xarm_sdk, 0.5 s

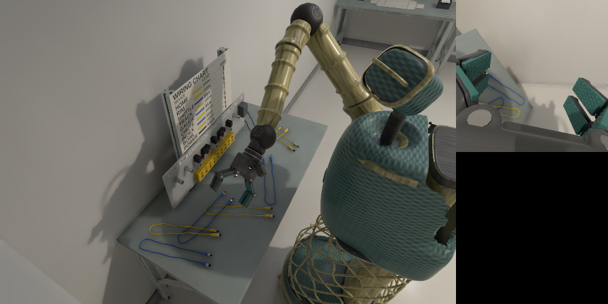R 462 355 373, 19 80 -56, 69 30 66, 112. Base. Camera 192 824 1109, 35 -63 -70, -90 -44 -5
arm.set_servo_cartesian([461.7, 354.8, 373.4, 130.5, -30.0, 143.6])
arm.set_gripper_position(849)
base.move(0.0, 0.0, 0.0)

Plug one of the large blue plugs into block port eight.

arm.set_servo_cartesian([455.7, 270.8, 383.9, 132.2, -36.2, 150.4])
